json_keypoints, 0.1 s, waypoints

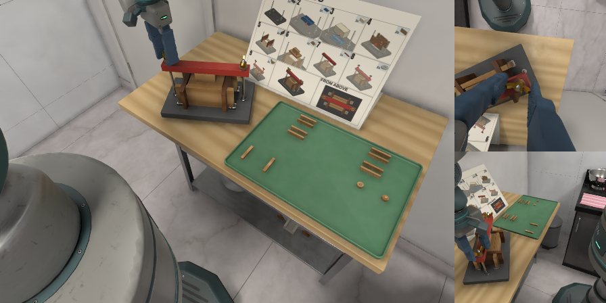R 583 188 964, -1 0 -100, 40 91 0, 42. Camera 47 -293 1412, 53 29 -80, 43 -90 -5
{"arm": {"points": [584.3, 188.4, 1083.5, 570.6, 160.3, 963.6, 595.5, 216.7, 963.4]}}

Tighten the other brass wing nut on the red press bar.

{"arm": {"points": [591.5, 182.5, 1083.9, 570.7, 163.2, 964.0, 612.5, 201.2, 963.9]}}
